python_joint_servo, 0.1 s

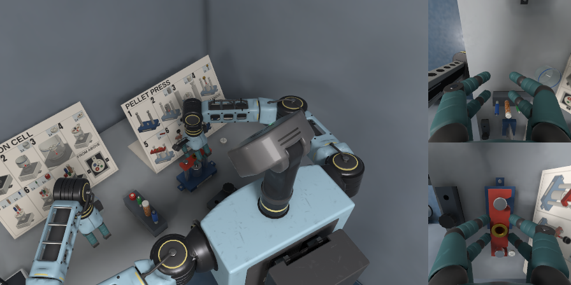R joints 81 15 -87 79 82 -90 47, 503 -21 125, 0 0 -100, 96 28 0, 27, tips 19 -21 130, 19 22 131, -19 21 130, -19 -22 130. L joints 97 99 -90 130 -86 96 46, 331 380 202, 0 0 -100, 97 26 0, 30, tips 19 23 131, 19 -23 131, -19 -23 131, -19 23 131. Torso joints 753. Base. Camera -254 312 1165, 57 -31 -76, -48 -88 0
right.servo_j([1.422, 0.264, -1.510, 1.374, 1.423, -1.565, 0.826])
right.gripper.move(0.027)
right.move_thumb(0.019, -0.021, 0.130)
right.move_index(0.019, 0.022, 0.131)
right.move_middle(-0.019, 0.021, 0.130)
right.move_ring(-0.019, -0.022, 0.130)
left.servo_j([1.694, 1.732, -1.569, 2.272, -1.510, 1.674, 0.803])
left.gripper.move(0.030)
left.move_thumb(0.019, 0.023, 0.131)
left.move_index(0.019, -0.023, 0.131)
left.move_middle(-0.019, -0.023, 0.131)
left.move_ring(-0.019, 0.023, 0.131)
torso.move(0.753)
base.move(0.000, 0.000, 0.000)

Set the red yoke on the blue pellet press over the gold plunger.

right.servo_j([1.431, 0.274, -1.501, 1.393, 1.431, -1.571, 0.789])
right.gripper.move(0.034)
right.move_thumb(0.019, -0.026, 0.130)
right.move_index(0.019, 0.027, 0.131)
right.move_middle(-0.019, 0.027, 0.130)
right.move_ring(-0.019, -0.026, 0.130)
left.move_thumb(0.019, 0.024, 0.131)
